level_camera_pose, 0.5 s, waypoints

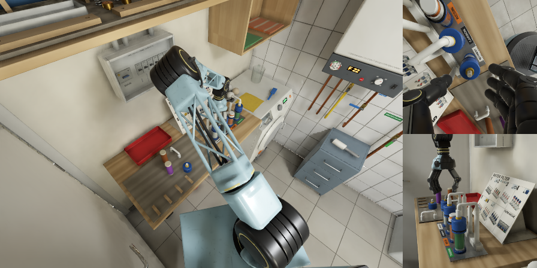R 101 833 792, 0 100 0, 22 0 -98, 71, tips 0 -48 176, 30 45 178, 0 46 178, -30 45 178. Camera 1045, 0 78 62, 100 0 0
R525708448500600500522500402071t500500500i500500500m500500500r500500500

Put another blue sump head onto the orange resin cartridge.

R512705429500600499553499415070
